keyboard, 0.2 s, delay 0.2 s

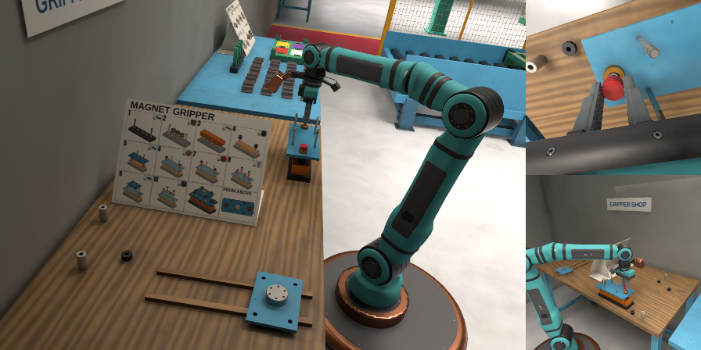R 228 602 1439, 0 100 0, -16 0 -99, 25. Base. Camera 745, 6 52 85, 99 -11 0

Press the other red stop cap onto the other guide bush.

> f8 w1 x24
